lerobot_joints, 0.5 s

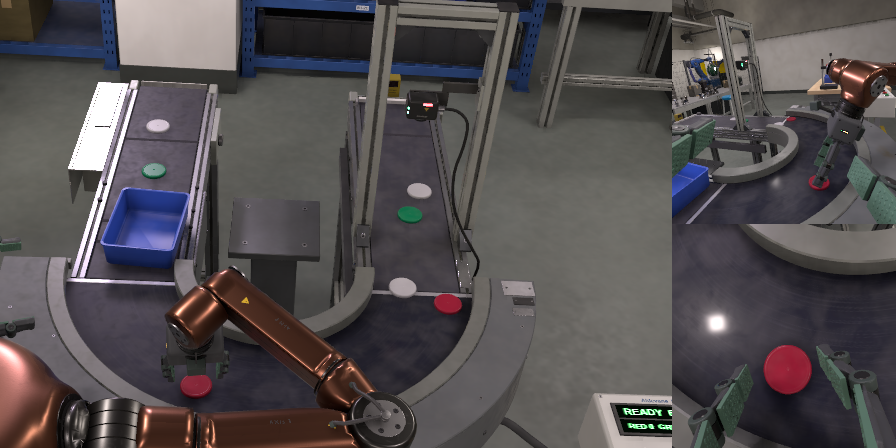R joints 13 83 0 136 -106 81 43, 426 -318 898, 41 5 -91, 14 -99 0, 76. L joints 29 8 0 140 -113 78 -34, 409 -47 1121, 35 -93 -7, -88 -31 -36, 138. Torso joints 321. Camera -759 -461 2205, 78 -6 -62, -2 -100 7
{"right_j1.pos": 12.6, "right_j2.pos": 83.4, "right_j3.pos": 0.5, "right_j4.pos": 136.5, "right_j5.pos": -106.4, "right_j6.pos": 81.2, "right_j7.pos": 42.6, "right_grip.pos": 55, "left_j1.pos": 28.6, "left_j2.pos": 8.4, "left_j3.pos": 0.3, "left_j4.pos": 140.2, "left_j5.pos": -113.4, "left_j6.pos": 78.4, "left_j7.pos": -34.4, "left_grip.pos": 100, "t1.pos": 320.9}

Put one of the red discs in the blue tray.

{"right_j1.pos": 11.5, "right_j2.pos": 81.7, "right_j3.pos": -2.2, "right_j4.pos": 136.1, "right_j5.pos": -110.1, "right_j6.pos": 79.8, "right_j7.pos": 42.2, "right_grip.pos": 55, "left_j1.pos": 28.6, "left_j2.pos": 8.3, "left_j3.pos": 0.3, "left_j4.pos": 140.2, "left_j5.pos": -113.5, "left_j6.pos": 78.4, "left_j7.pos": -34.4, "left_grip.pos": 100, "t1.pos": 320.9}
